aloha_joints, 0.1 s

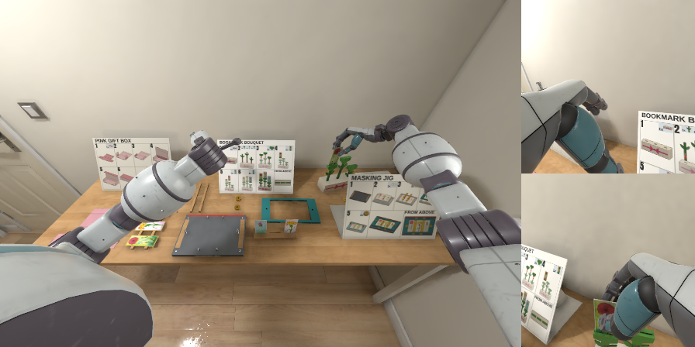R joints 72 20 -42 46 87 -65 -16, 918 -103 269, -18 48 -86, 86 50 10, 21, tips 21 37 153, 30 79 154, 5 78 154. L joints 26 49 -19 130 -8 -101 88, 618 421 335, 52 19 -83, -39 -82 -43, 119, tips 21 14 152, 30 -130 154, 6 -130 154. Torso joints 564. Base. Head 19 42. Camera 113 27 752, 71 24 -66, 33 -95 0
[0.453, 0.854, -0.325, 2.267, -0.140, -1.768, 1.538, 1.00, 0.021, 0.014, 0.152, 0.030, -0.130, 0.154, 0.006, -0.130, 0.154, 1.263, 0.351, -0.734, 0.807, 1.514, -1.128, -0.274, 0.18, 0.021, 0.037, 0.153, 0.030, 0.079, 0.154, 0.005, 0.078, 0.154, 0.564, 0.000, 0.000, 0.000, 0.333, 0.727]

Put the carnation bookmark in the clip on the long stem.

[0.453, 0.854, -0.325, 2.266, -0.140, -1.767, 1.538, 1.00, 0.021, 0.014, 0.152, 0.030, -0.130, 0.154, 0.006, -0.131, 0.154, 1.263, 0.351, -0.734, 0.806, 1.514, -1.128, -0.274, 0.22, 0.021, 0.035, 0.153, 0.030, 0.082, 0.154, 0.005, 0.081, 0.154, 0.564, 0.000, 0.000, 0.000, 0.333, 0.727]
